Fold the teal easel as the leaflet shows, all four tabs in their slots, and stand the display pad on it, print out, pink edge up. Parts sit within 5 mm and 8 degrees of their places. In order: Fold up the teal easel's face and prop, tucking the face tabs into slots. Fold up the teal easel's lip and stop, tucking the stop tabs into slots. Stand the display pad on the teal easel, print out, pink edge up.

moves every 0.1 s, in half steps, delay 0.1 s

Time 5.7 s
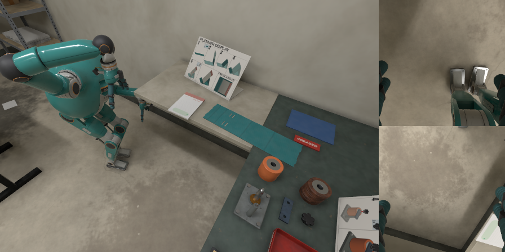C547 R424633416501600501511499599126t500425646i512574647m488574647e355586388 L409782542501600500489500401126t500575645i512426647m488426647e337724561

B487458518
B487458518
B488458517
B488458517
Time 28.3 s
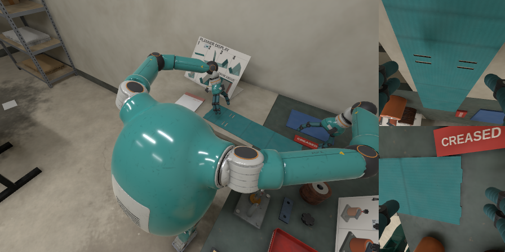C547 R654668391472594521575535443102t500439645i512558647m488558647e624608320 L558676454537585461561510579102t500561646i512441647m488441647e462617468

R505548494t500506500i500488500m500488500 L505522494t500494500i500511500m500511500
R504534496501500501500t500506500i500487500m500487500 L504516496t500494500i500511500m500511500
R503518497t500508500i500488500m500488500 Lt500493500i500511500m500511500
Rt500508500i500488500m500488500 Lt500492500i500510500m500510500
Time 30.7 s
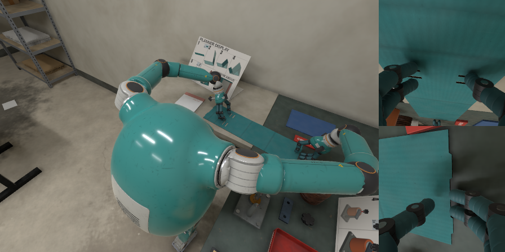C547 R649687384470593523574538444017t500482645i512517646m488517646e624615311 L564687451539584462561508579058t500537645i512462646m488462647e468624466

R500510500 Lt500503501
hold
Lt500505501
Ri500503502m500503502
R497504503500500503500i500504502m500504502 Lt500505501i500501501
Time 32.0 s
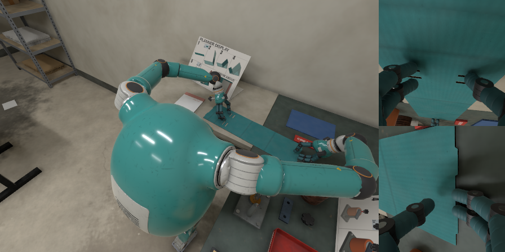C547 R648686384457584534566555449021t500482645i512520647m488520647e624618311 L563687451539584463561507579058t500537646i512462647m488462647e468624466

Ri500498500m500498500 Lt500509501
Ri500497500m500497500
R492502509i500496500m500496500 Lt500510501
R492490509m500496500 Li500500501
R492478509500500503500i500495499m500495499
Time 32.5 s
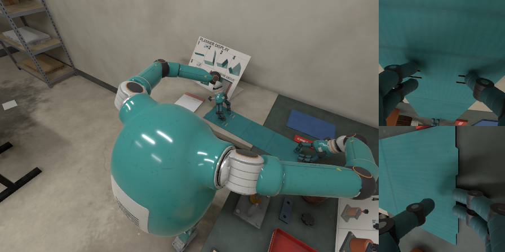C547 R647686384457583534566555449021t500482645i512521648m488521648e624618311 L563687451539584462561507579058t500538646i512462647m488462647e468624466

R492466512499500501500i500493498m500493498 Lt500511501
R487458515497498497500i500492497m500492498
R481450518494498495500i500491497m500491498
R475442526492498491500i500490497m500490497 Lt500511501
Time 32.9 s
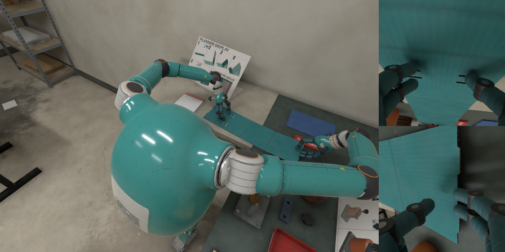C547 R646677384460586531568551447022t500482645i512522648m488522648e624613309 L563687451538584463561507579058t500538645i512462647m488462647e468623466

R465436533489500488500i500489497m500489497
R453434541486500482500i500489496m500488496 Lt500512501
R445434547482498478500i500488496m500488496
R435442555479498476500m500488496 Li500499501
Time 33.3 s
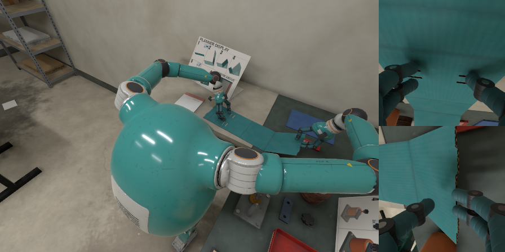C547 R641664389471593523573537443020t500482645i512519647m488520647e624605309 L563687450538584463561507579058t500538645i512463647m488462647e468623466

R429454560480498474500i500490497 Li500498500
R426468563480498474500m500492498
R426480563479500476500i500495499m500495500e491472580 Lt500511500
R433492558480500477500i500499501m500498501
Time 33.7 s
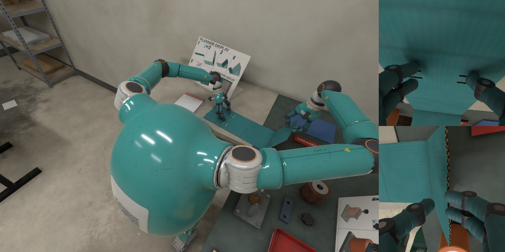C547 R625652401493600506579509439010t500482645i512509643m488509643e623595323 L563687450539584463561507579059t500539645i512463646m488462647e468624466

R445500550483500480500i500502502m500502502 Li500497501
R479508524492500491500i500505503m500504503
R526512486506500508500i500507504m500506504
R563520456515500522500i500508504m500508504
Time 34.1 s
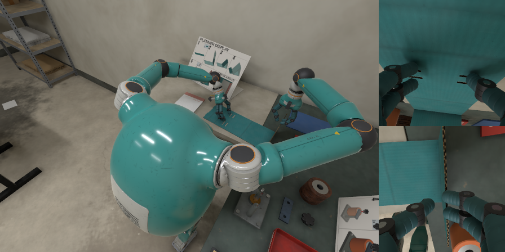C547 R620651405500600501579500439010t500482645i512509644m488509644e621594329 L563687450539584462561507579059t500539645i512463646m488462647e468624466

R577530446519500527500i500509504m500508504 Lt500510502i500496502
R576536447519500527500i500508503m500507503
R569536452520500526500i500506502m500505502
R563530459517500523500 Lt500510501i500496502
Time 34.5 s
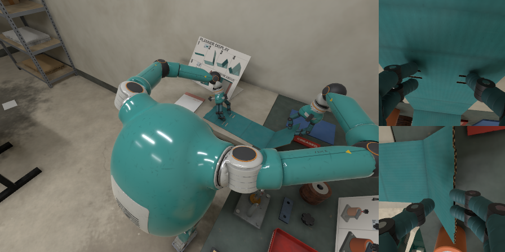C547 R633656395483598512577521440019t500482645i512518648m488518648e623598317 L563687450539584462561507579059t500538645i512463646m488462647e468624466

R557524465512500516500i500499499m500500499
R553526470509500511500m500498499
R552526474508500509500i500497499m500498499 Lt500510501
R552538471506500511500 Li500496501
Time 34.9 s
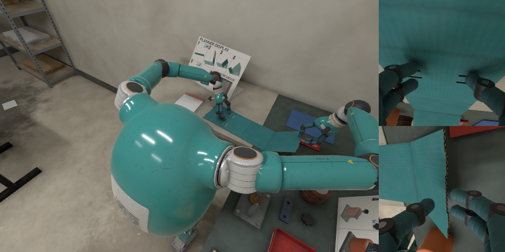C547 R646661386472593522574536443019t500482645i512518647m488518647e624603310 L564687450538584462561507579059t500538645i512462647m488462647e468623466

R553558467509500514500
R545572470509500514500
R525576484508500509500 Li500495501
R508562497503500505500e501526508
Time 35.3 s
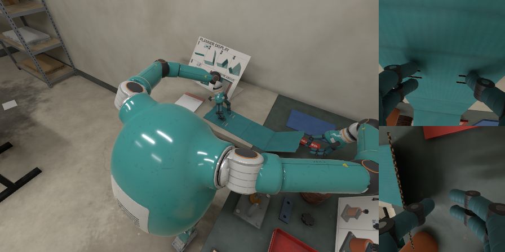C547 R654673381464589528571545446018t500482645i512517647m488517647e624610311 L564687450539584462561507579059t500538645i512462647m488462647e468623466

R503532500
R503508503500502500500
hold
R501504501500500500500
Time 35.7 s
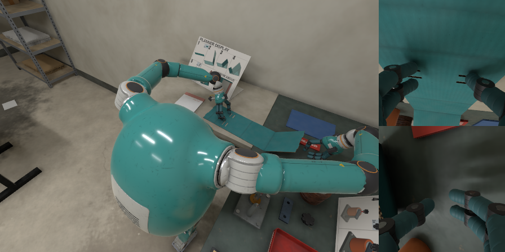C547 R654678381463588529570547446018t500482645i512517647m488517647e624613312 L564687451539584462561507579059t500538645i512462647m488462647e468624466

Rt500492500i500508499m500508499
R503506503t500483500i500516499m500516499
R499508504t500480500i500520500m500520500
R493512507
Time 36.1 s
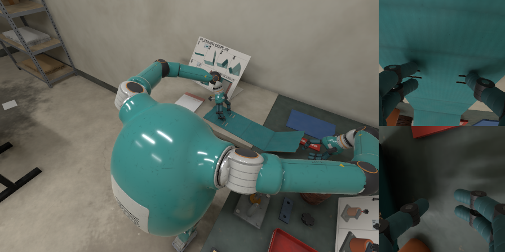C547 R654679381463588529570547446038t500471646i512526646m488527646e624613311 L564687451539584462561507579059t500538645i512462647m488462647e468624466

R481516518501500501500m500508500
R464520532502500504500 Li500495501
R447518544
R438510552500500500500
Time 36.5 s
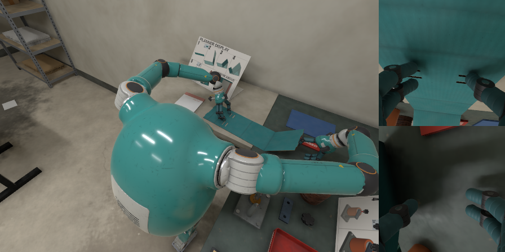C547 R646682387461587530569549447059t500461645i512537647m488538647e624615312 L564687451539584462561507579059t500538645i512462647m488462647e468624466

R438494552504500504500
R442476547511500515500
R449460543516500522500
R454446540514500520500
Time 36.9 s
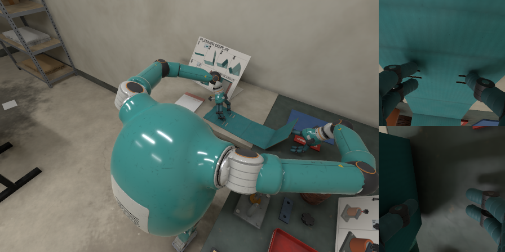C547 R633677397454582535565558450060t500461645i512538647m488538647e624615312 L564687451539584462561507579059t500538645i512462647m488462647e468624466

R454440540511500515500
R449446543506500508500e501478508
R442460547506500508500t500498500
R437470553508500512500t500497500
